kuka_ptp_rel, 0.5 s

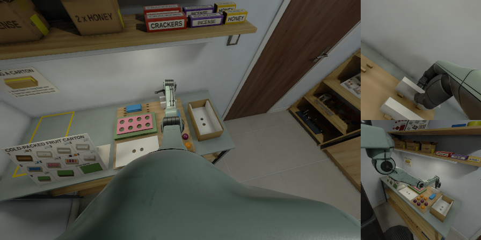R joints 6 45 46 5 -54 -9, 854 -48 93, 0 0 -100, 100 2 0, 11, tips 20 41 148, 27 70 150, 5 70 150, -16 70 146. Torso joints 684. Base. Head -12 57. Camera 99 -14 871, 53 -11 -84, -20 -98 0

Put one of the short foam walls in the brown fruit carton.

PTP_REL {A1 -0.01, A2 -0.16, A3 9.03, A4 -0.45, A5 -8.85, A6 0.86}
GRIP(0.0)
SET_thumb({thumb_x -0.5, thumb_y -4.1, thumb_z 0.8})
SET_index({index_x 0.2, index_y 1.9, index_z 1.0})
SET_middle({middle_x 0.0, middle_y 1.9, middle_z 0.3})
SET_ring({ring_x 0.2, ring_y 1.4, ring_z 0.4})
